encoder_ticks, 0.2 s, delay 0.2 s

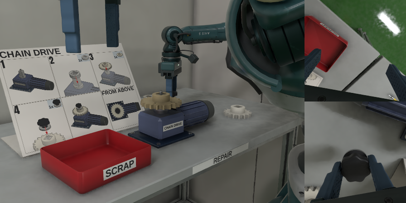R joints 74 74 -79 110 -95 87 -147, 405 -364 934, 0 0 -100, -4 100 0, 42. L joints -23 131 46 118 130 -85 51, 348 229 1153, 0 0 -100, 0 100 0, 110. Torso joints 407. Base. Camera 75 676 1183, 35 -90 -25, -93 -36 -1
2892,2894,1148,3300,963,3042,374,42,1783,3538,2576,3393,3526,1078,2631,110,407,0,0,2048

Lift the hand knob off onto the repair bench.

2870,2890,1139,3291,949,3016,429,32,1783,3538,2576,3393,3525,1078,2631,110,407,0,0,2048
